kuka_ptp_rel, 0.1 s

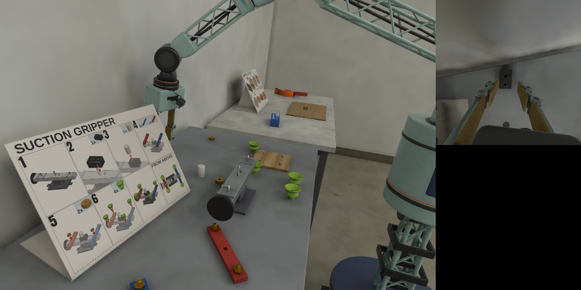R joints 76 65 64 -7 44 39, 258 -1017 58, -6 -14 -99, -94 34 1, 58. Torso joints 240. Base. Camera 1178 -485 500, -88 -28 -38, -33 94 6

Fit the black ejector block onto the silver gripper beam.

PTP_REL {A1 0.00, A2 0.00, A3 0.00, A4 0.24, A5 -0.15, A6 -1.64}
